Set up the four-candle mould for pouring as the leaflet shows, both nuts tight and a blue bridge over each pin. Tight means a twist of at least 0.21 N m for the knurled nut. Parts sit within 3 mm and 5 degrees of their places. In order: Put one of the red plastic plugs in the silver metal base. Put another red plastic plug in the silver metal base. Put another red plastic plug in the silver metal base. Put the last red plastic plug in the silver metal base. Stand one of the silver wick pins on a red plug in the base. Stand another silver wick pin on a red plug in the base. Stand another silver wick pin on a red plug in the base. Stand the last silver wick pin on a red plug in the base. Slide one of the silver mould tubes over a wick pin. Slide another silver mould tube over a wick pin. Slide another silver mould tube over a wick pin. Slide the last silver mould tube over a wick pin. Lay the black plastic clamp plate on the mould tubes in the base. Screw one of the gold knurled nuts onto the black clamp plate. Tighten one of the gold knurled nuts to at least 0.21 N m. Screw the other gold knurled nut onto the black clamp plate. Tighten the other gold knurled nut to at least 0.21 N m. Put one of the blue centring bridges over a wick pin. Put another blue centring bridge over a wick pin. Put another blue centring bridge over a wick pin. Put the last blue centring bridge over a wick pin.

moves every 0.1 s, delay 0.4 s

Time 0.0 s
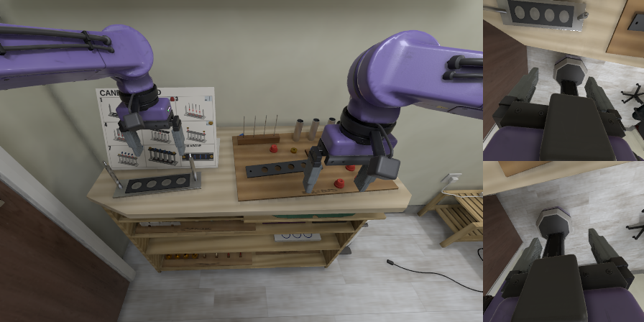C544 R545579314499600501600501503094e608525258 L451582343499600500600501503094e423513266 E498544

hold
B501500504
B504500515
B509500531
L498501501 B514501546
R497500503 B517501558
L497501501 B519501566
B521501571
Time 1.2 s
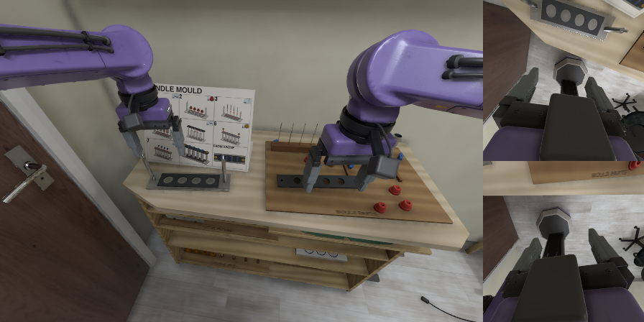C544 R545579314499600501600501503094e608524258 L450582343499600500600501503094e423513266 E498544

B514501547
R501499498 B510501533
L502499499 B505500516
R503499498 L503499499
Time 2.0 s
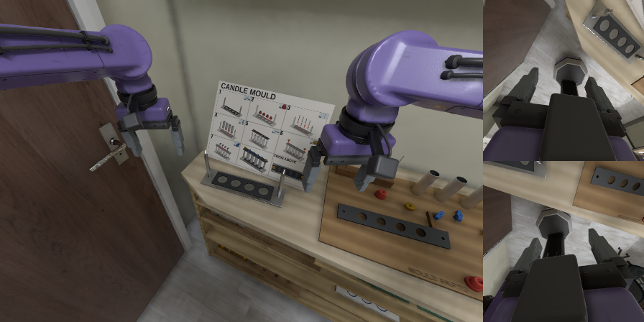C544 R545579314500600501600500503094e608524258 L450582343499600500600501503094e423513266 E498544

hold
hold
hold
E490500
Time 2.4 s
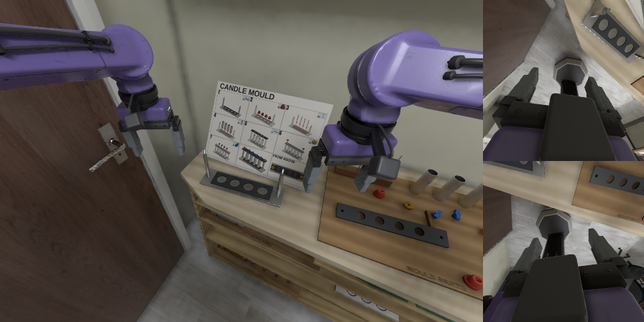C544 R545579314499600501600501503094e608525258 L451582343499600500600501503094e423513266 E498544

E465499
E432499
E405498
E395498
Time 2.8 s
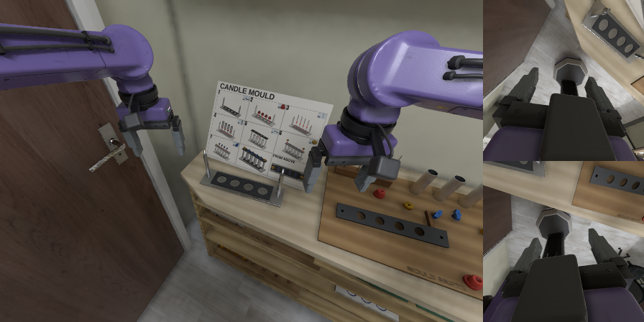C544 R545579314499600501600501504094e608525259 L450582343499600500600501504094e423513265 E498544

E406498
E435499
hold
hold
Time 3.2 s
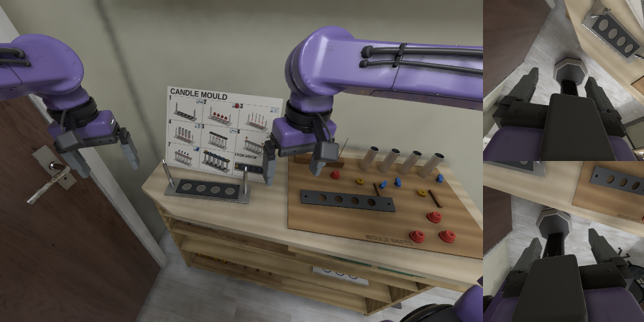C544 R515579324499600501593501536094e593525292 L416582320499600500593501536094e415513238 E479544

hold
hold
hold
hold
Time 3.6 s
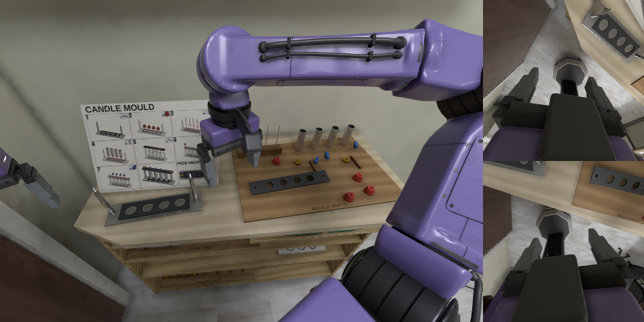C543 R494580325499600501583501556094e577525311 L398582299499600500583501556094e416513219 E466543

R505505509500502500497e505509507
R510511519501504501491e510520515
R518519534501506501500e517535524
R524525544502508501494e522545527
R528529552502510501500e523546523
R530531555503511501494e523542516
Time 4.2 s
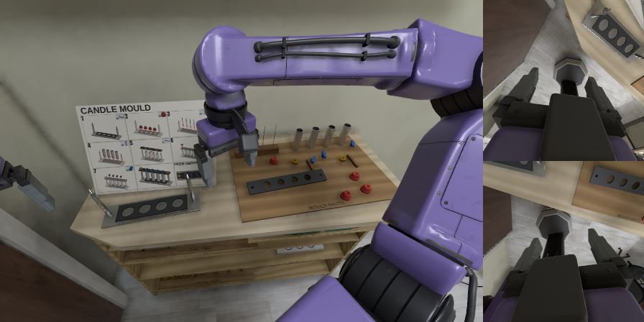C543 R494580326499600501583501555085e578527313 L398582299499600500583501556094e416513219 E466543

R530532556504511501500e521537510
R530533556504511501494
R530534557504511501500
R530535558503511501494
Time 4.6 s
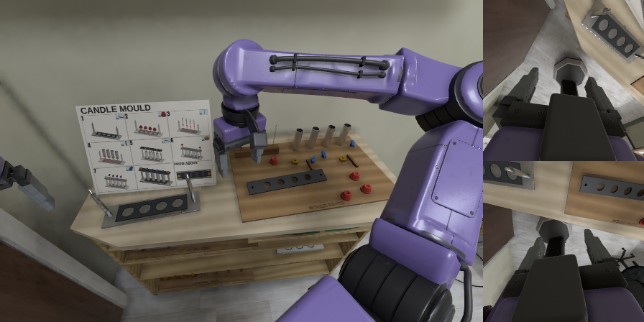C543 R501588339498600502588501548073e584540320 L398582299499600500583501556094e416513219 E466543

R531534558503511501500
R532533557504510500494
R532533556504511500500
R531534556504511500494e501518506
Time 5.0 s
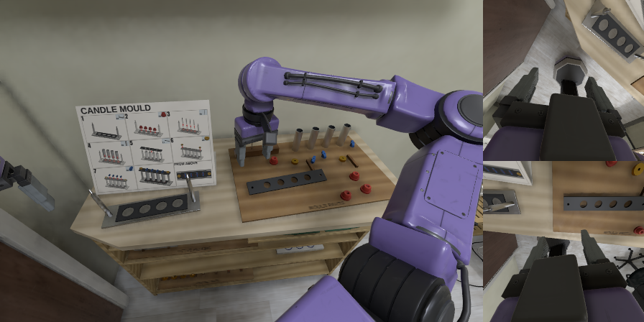C543 R510598357497600506593501537061e590550323 L398582299499600500583501556094e416513219 E466543

R530534557504511500500
R530535557504510500495
R529536554504510500500
R526537549504509500500
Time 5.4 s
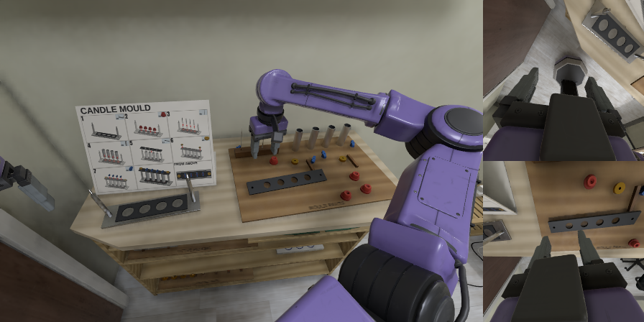C543 R520609375497600509597501526049e591556324 L398582299499600500583501556094e416513219 E466543

R519535535
R512530522
R505520510
hold
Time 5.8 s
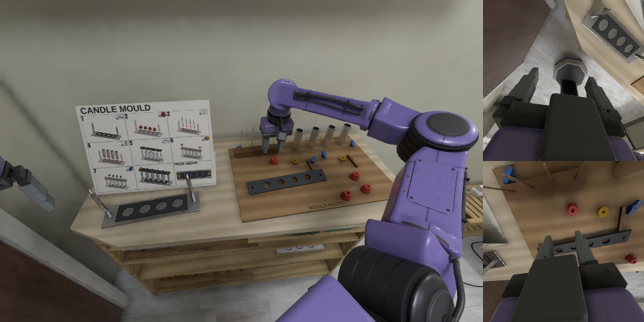C543 R529620392498599512599500515044e588559327 L398582299499600500583501556094e416513219 E466543

R500504501501501501500
hold
hold
hold
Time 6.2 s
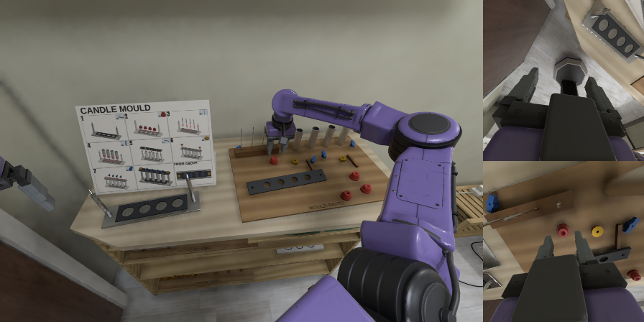C543 R533629400499599514599500511044e587560328 L398582299499600500583501556094e416513219 E466543

hold
R498509498
R497519497
R497527496
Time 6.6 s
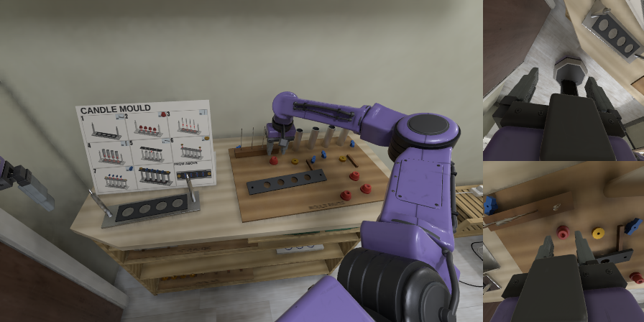C543 R533630400498599514599501510044e587561328 L398582299499600500583501556094e416513219 E466543

R499528497
R500520498
hold
hold
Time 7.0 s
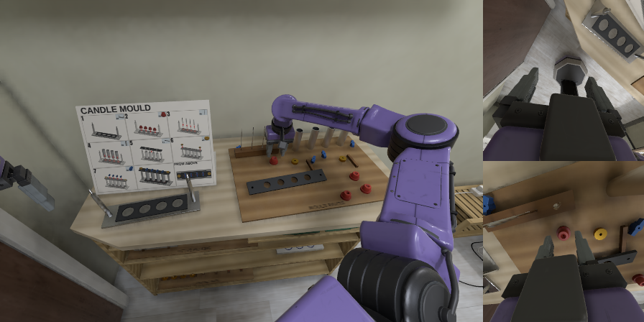C543 R532634399498599514600501510044e586561329 L398582299499600500583501556094e416513219 E466543

hold
hold
R500500500500499500460
R500500500500499500460
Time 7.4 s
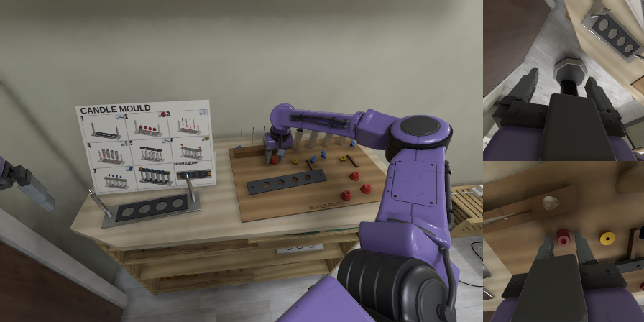C543 R532639399498599514599501510044e586562329 L398582299499600500583501556094e416513219 E466543

R500500500500500500474
hold
hold
hold
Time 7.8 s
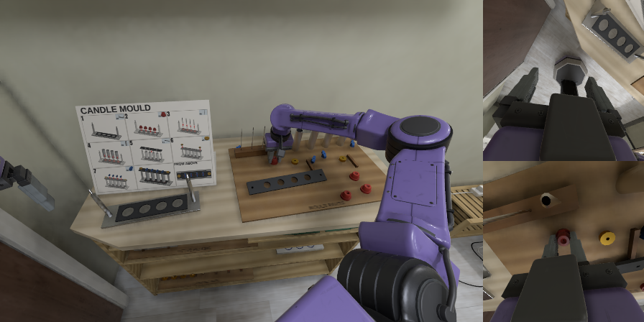C543 R532639399498599514599501511024e586562329 L398582299499600500583501556094e416513219 E466543

R499488499e503500498
R497475498500499500500e504498497
R487461495501497500500
R476454490501494500500
R460456483502490500500
R448463478502486500500
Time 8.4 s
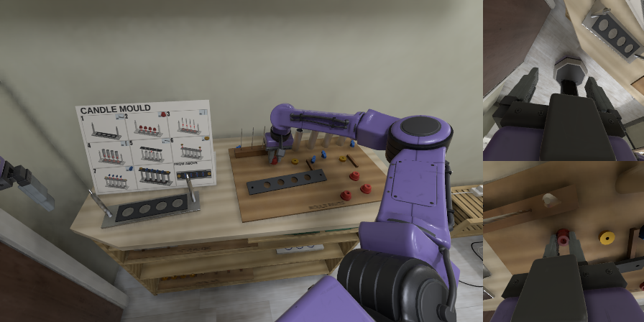C543 R532637398498599515599501510024e587562329 L398582299499600500583501556094e416513219 E466543

R441472473502484500500e480482506
R438479470502483501500
R437483469502483501500
R436484469503482501500
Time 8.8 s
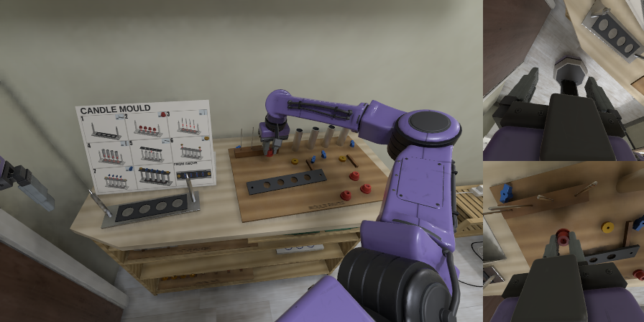C543 R522623395496599516598500519024e585557329 L398582299499600500583501556094e416513219 E466543

R435486469503482501500e468484507
R433488469503482502500e465487507
R433490469502482502500e462489507
R432492468502482502500e459489506
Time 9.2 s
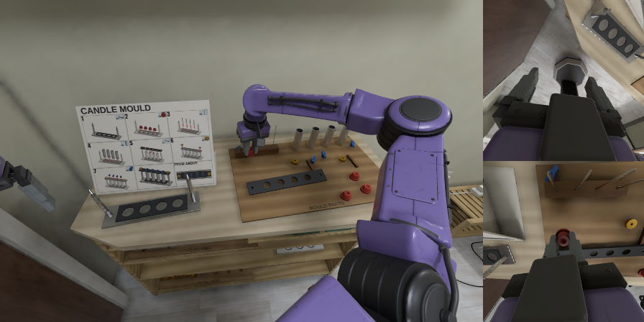C543 R502617385493598518593500537024e576552331 L398583299499600500583501556094e416513219 E466543

R433494468502482502500e458492506
R433496468502482503500
R433499468502482503500
R433502469502481503500
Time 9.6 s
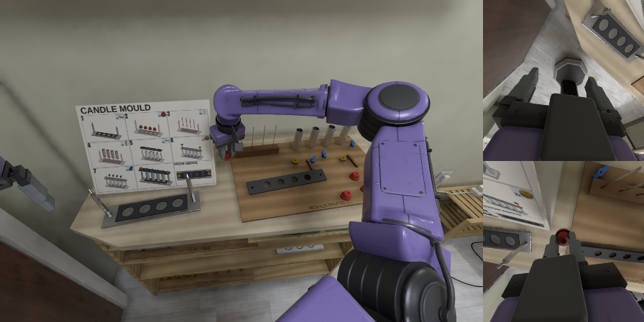C543 R481613375488598519584500554024e564547333 L398582299499600500583501556094e416513219 E466543

R432504469502482503500e451503501
R432506468502482503500e450508500
R433507468502482503500e450510498
R434508469502482503500e450512495
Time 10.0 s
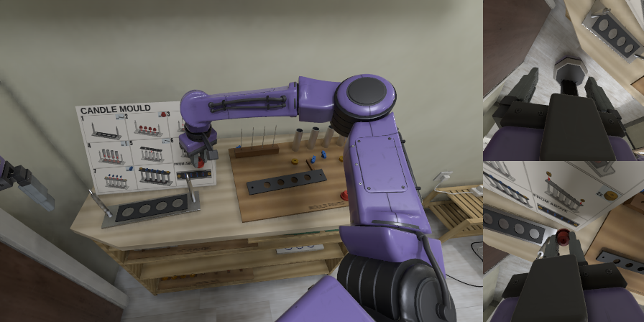C543 R460613365482597518571500570024e550545334 L398582299499600500583501556094e416513219 E466543

R433509469502482504500e448514492
R433510469502482504500e447518490
R434515468501482504500e448521487
R438521469501483503500e449525485
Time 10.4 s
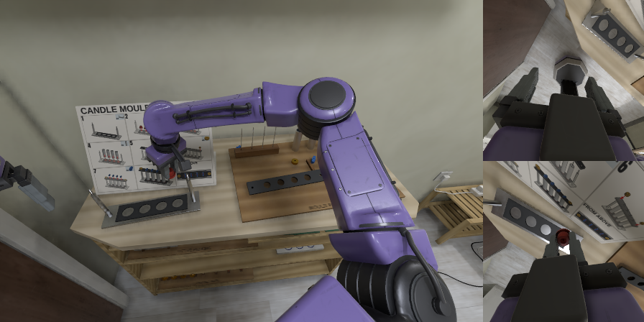C543 R439615355477596516556500583024e533548334 L398583299499600500583501556094e416513219 E466543

R449533474501486503500e457529487
R461542481501489503500e467531490
R477543489e480527495
R488537495
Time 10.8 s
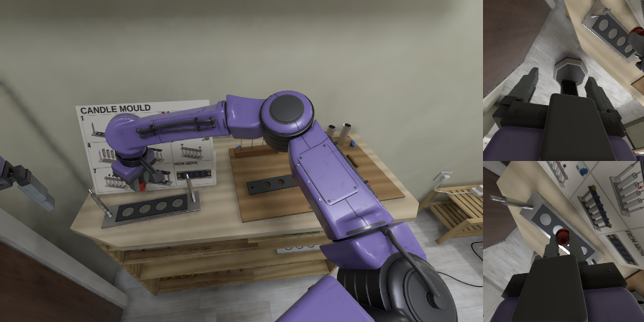C543 R418619345471595511539501592024e517554330 L398582299499600500583501556094e416513219 E466543

R496524499
hold
hold
hold
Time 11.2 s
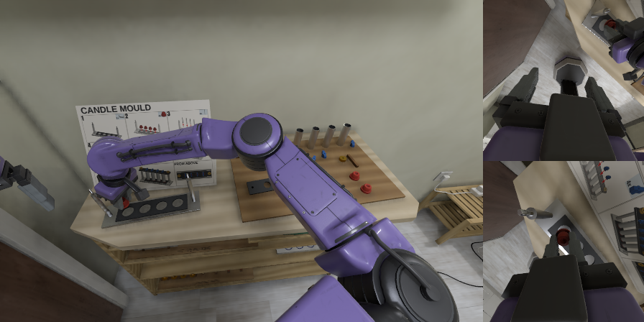C543 R408632340468594509530501595024e508562327 L398582299499600500583501556094e416513219 E466543

hold
hold
hold
R501504502
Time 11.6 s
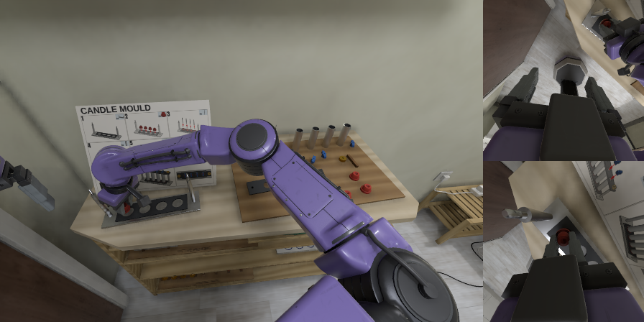C543 R408635340468594509530501595024e507564327 L398582299499600500583501556094e416513219 E466543

R501508503
R501511503
R501510502
R500507501
R501504500
R503502499
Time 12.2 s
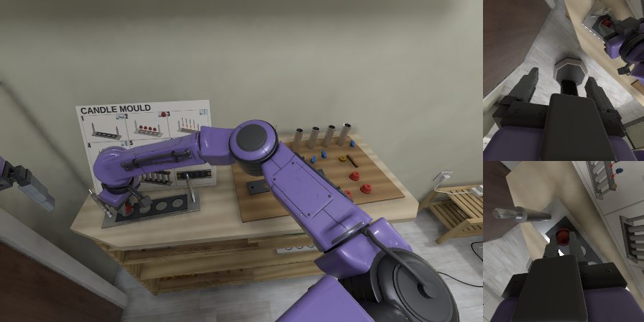C543 R408637341468594509530501595024e507565328 L398582299499600500583501556094e416513219 E466543

R505502499500500499500
R504503500499500494500
R501503501497500488500
R499503502496500485500
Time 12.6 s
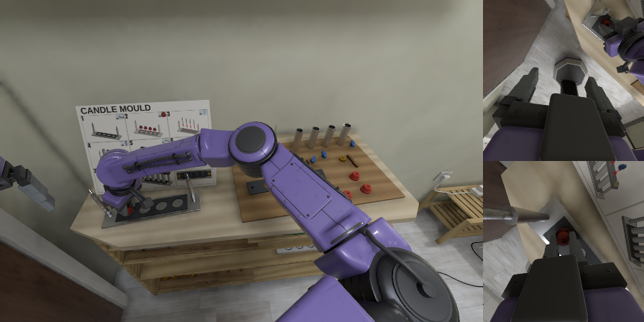C543 R408638341468594509530501595024e507565328 L398582299499600500583501556094e416513219 E466543

R498504502496500485500
R499503502497500490500
hold
hold
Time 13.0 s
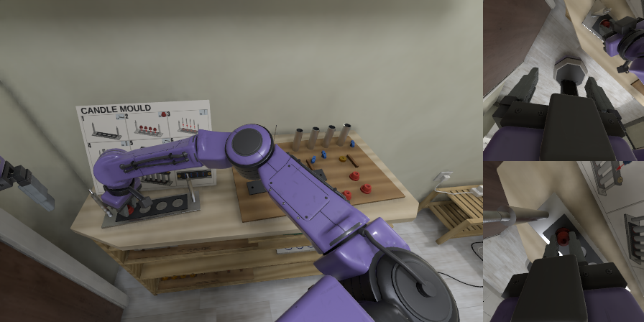C543 R409639341477597507530501595024e503567325 L398582299499600500583501556094e416513219 E466543

hold
hold
hold
R500500501500500500500
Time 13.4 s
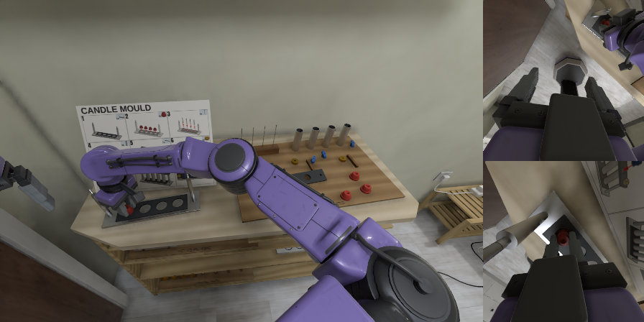C543 R409640341485599504530501595024e497570321 L398582299499600500583501556094e416513219 E466543

hold
hold
hold
R500500500
hold
hold
hold
R500500500500500500515
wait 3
R500498500
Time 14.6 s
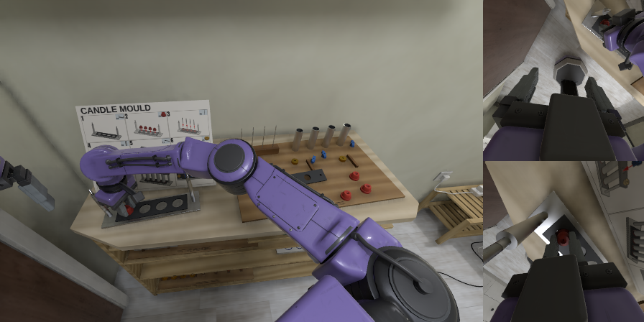C543 R409639340485599504530501595024e497570320 L398582299499600500583501556094e416513219 E466543

R501489501
R501479502501500499500
R501473502
R500473501
R500481500
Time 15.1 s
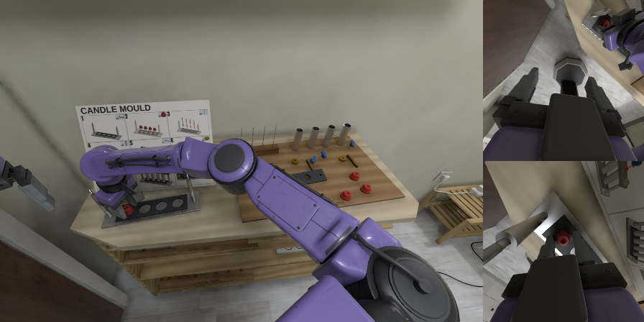C543 R409639340485599504530501595039e497570320 L398582299499600500583501556094e416513219 E466543

hold
hold
hold
hold
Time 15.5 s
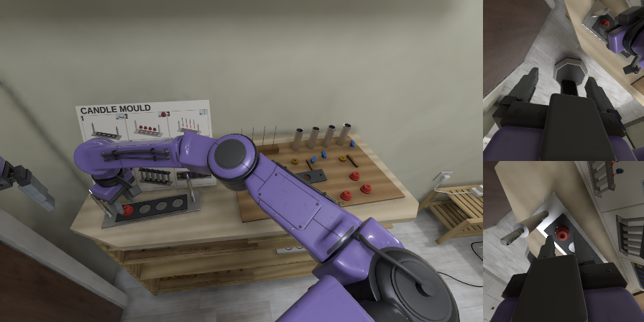C543 R409632341486599504530500595039e497566320 L398582299499600500583501556094e416513219 E466543

hold
R500500499e498494497
Re496487493
Re494482489
Re493480486
